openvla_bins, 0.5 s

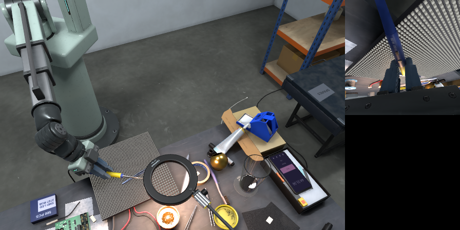R -220 191 844, 56 60 57, 15 -75 64, 16. Camera 809, 0 -65 -76

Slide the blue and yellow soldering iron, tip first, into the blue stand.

128 117 115 128 128 128 0
